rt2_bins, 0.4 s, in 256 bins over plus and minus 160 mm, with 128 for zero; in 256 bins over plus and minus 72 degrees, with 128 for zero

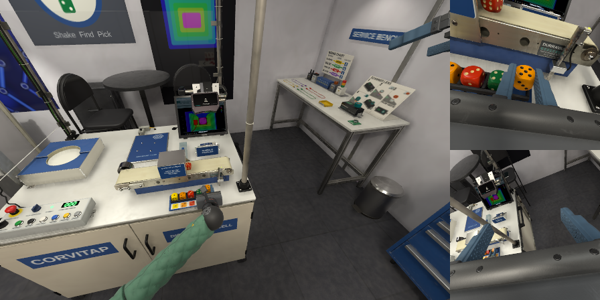R 507 -540 1544, 87 5 -49, -2 -99 -14, 110. L 709 -44 929, 96 0 -29, 0 -100 0, 29. Base. Camera 143 -23 1603, 77 -15 -62, -19 -98 0

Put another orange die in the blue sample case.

0 128 128 128 128 128 128 0 130 127 121 128 128 128 210 128 128 128
